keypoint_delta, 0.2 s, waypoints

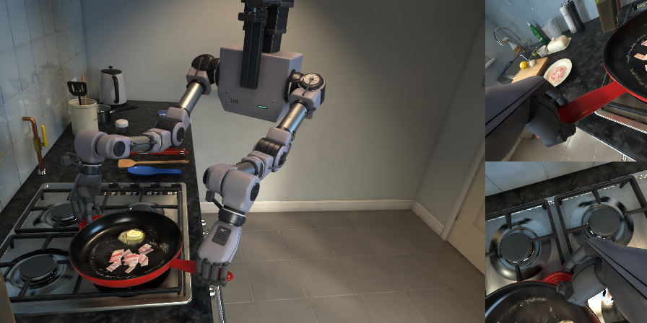R -383 617 801, 41 68 -61, -64 69 34, 6, tips 16 34 123, 21 57 126, 5 53 126, -11 51 122, -28 49 109. L -18 601 614, 2 100 3, 46 -4 89, 12, tips 15 -30 123, 22 -62 125, 5 -53 125, -11 -54 121, -31 -62 109. Base. Camera 695, 4 43 90, 100 -10 0

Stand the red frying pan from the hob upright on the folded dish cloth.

R498475496496505503504496499t504535482i498475488m500487493r500494497l500500500 L499476501494501486505499508t505463483i498520492m500508496r500504498l500503499 B500500500
